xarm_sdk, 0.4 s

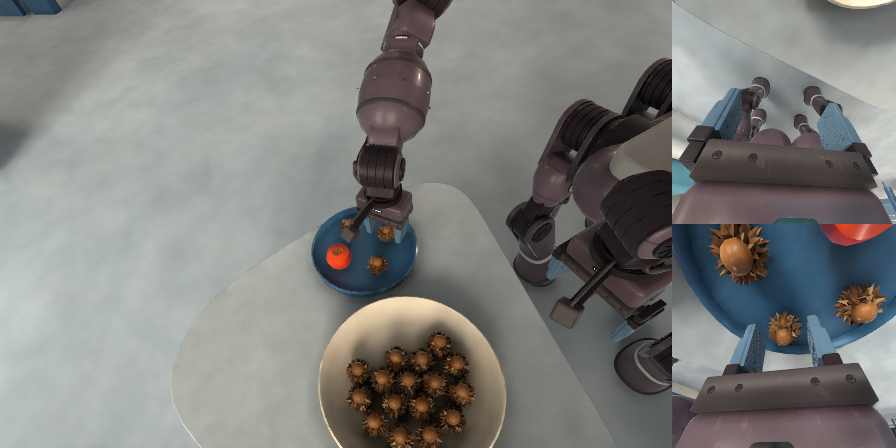R 565 -263 440, -1 0 -100, 53 -85 -1, 53. L 452 78 584, 0 0 -100, 0 -100 0, 94. Camera 804 179 1113, -18 -59 -78, -88 46 -15
right.set_servo_cartesian([565.0, -262.8, 440.4, -179.4, 0.4, 32.3])
right.set_gripper_position(481)
left.set_servo_cartesian([452.5, 77.7, 583.6, -180.0, 0.1, 0.0])
left.set_gripper_position(850)

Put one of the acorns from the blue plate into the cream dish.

right.set_servo_cartesian([565.0, -262.1, 432.1, -179.4, 0.4, 32.3])
left.set_servo_cartesian([452.5, 77.8, 583.4, -180.0, 0.1, 0.0])
